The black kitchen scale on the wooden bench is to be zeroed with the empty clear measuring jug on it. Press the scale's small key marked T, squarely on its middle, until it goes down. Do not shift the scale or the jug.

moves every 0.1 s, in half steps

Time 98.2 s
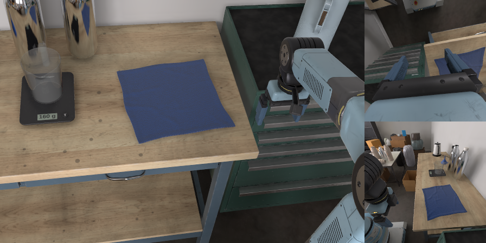C551 R585725447500600500401500483094e596633341

R500498500
R488498502500498500500
R467498506500496500500
R443498512500494500500
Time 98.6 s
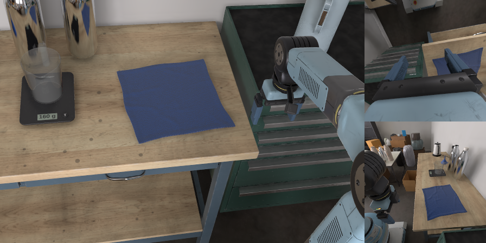C551 R580725448500600500402500481094e596633343

R422498518500492500500
R403500521500488500500
R394504521500488500500
R389504524501488502500
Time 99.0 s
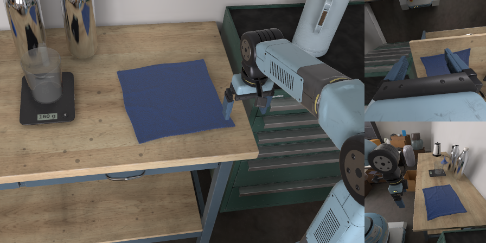C551 R560726453501600500404501474094e593633351

R389506524501488502500
R389506524500486500500
R388506522500486500488
R389508524501488502500
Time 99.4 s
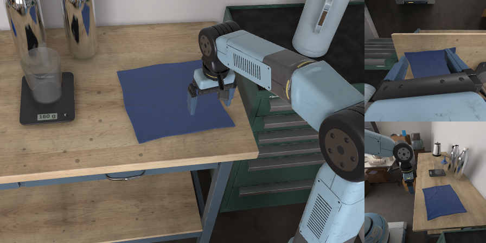C551 R537727458501600500406501465094e588634364

R390510523501488502477
R389512524501486502500
R389512524501486502475
R390512523501488502500
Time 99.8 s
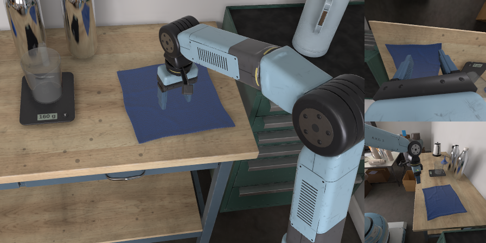C551 R514730463500600500410500456061e580637378

R390514523500488500482
R390516523500488500500
R389518524501488502486
R390520523501486502500
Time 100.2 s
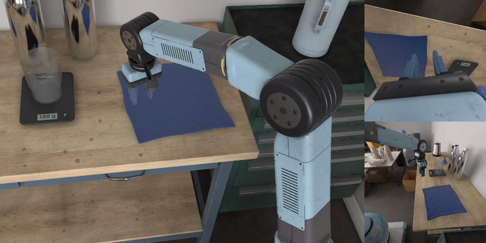C551 R493733467500600500414500449039e568642392

R390522523500486500485
R392522522500488500500
R392524522501488502485
R393526524501486502500
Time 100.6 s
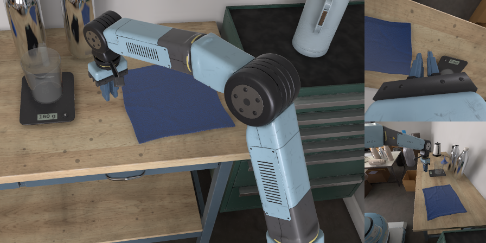C551 R471739472501600500419500441015e554652405

R393530524501486502485
R394534521501488502500
R397538522501488502500
R405540520500488500500
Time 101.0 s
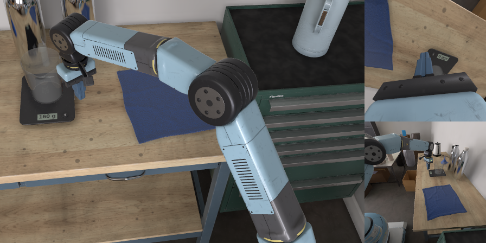C551 R446747478500600500426500433000e538666415

R419538517500490500500
R440532511501492502500
R459524508501494502500
R477514503
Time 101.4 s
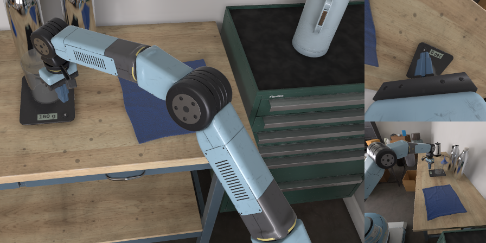C551 R434754481500600499429500429000e527678421

R488506502
hold
hold
hold
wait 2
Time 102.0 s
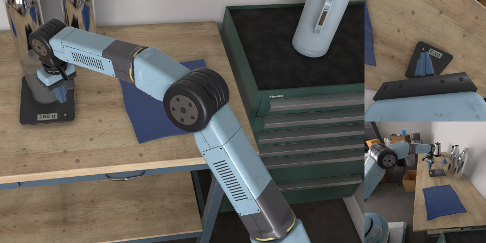C551 R433754481500600500429500429000e525679421

R499496498
R501494497
R501494497
hold
hold
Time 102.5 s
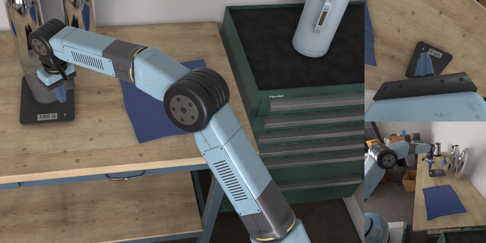C551 R433754481500600500429500429000e526679421

R499510507
R498522517
R498540522
R499550519
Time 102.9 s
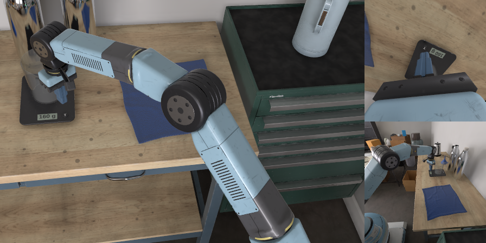C551 R433759484500600500429500429000e524682423

R499560512500498500500
R499560503
R501554497
R501546497
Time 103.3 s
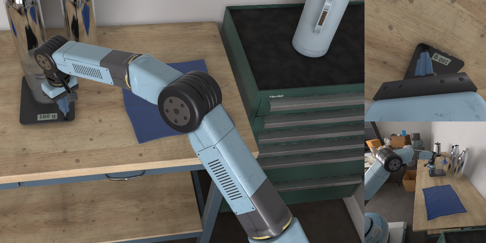C551 R433773485500600499430500429000e523686426

R502532499
R499522498
R499516498
R499514498
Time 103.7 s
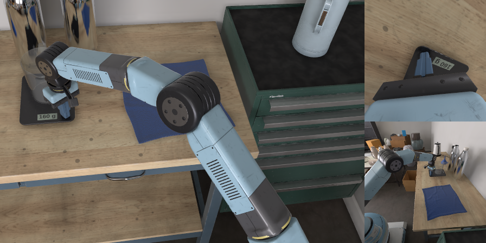C551 R433778485500600500430500429000e522688426

hold
hold
R503490496
R504472495500500500540
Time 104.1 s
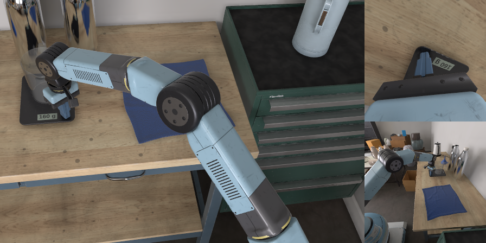C551 R433777485500600500430500429000e522688426

R509446491500500500540
R515426485500500500540
R525410474500500500540
R535404464500500500540
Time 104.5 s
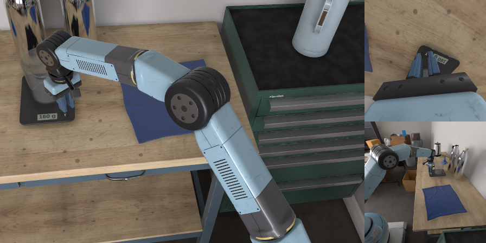C551 R437762481500600500430500429022e526680423

R547406451500500500540
R555414445500500500540
R557430445500500500540
R551448451499500498540
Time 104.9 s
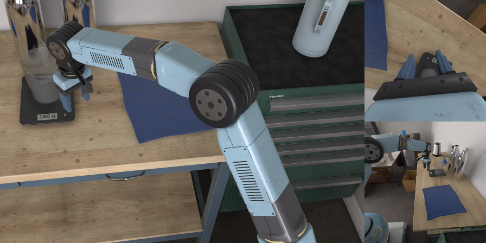C551 R448746471499600500430500429058e538664413

R539466462499500498540
R526478473
R513486486
R503494494
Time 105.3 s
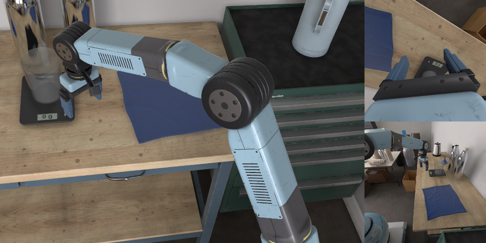C551 R452743466500600500430500429090e544658408

hold
hold
hold
hold
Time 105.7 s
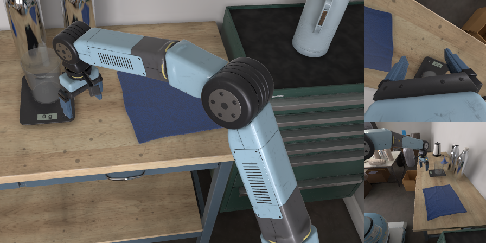C551 R452743466500600500430500429094e543658408

hold
hold
hold
hold
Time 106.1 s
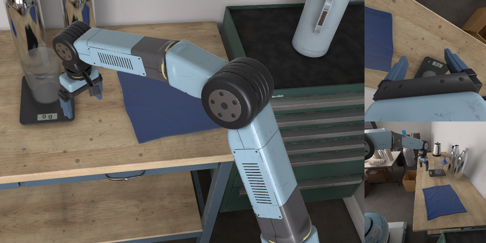C551 R452743466500600500430500429094e543658408

done
